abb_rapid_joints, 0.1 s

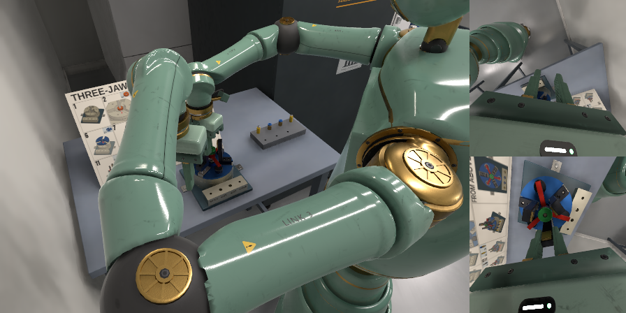R joints 96 2 -100 72 -116 98 134, 495 31 147, 0 0 -100, -100 8 0, 19. L joints 109 59 -90 118 144 -121 28, 400 263 277, -1 0 -100, 96 28 -1, 28. Torso joints 369. Base. Camera 136 562 685, 33 -67 -67, -90 -44 0
T_ROB_R: MoveAbsJ [96.3,2.1,-99.7,71.8,-115.9,97.6,134.3], vmax, fine, tool0;
T_ROB_R: g_MoveTo 19.3;
T_ROB_L: MoveAbsJ [109.2,59.2,-89.6,118.3,143.9,-120.7,27.5], vmax, fine, tool0;
T_ROB_L: g_MoveTo 28.4;
Set_torso [368.9];
Set_base [0.0,0.0,0.0];

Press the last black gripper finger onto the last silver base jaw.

T_ROB_R: MoveAbsJ [96.3,2.2,-99.7,71.8,-115.9,97.6,134.2], vmax, fine, tool0;
T_ROB_R: g_MoveTo 0.3;
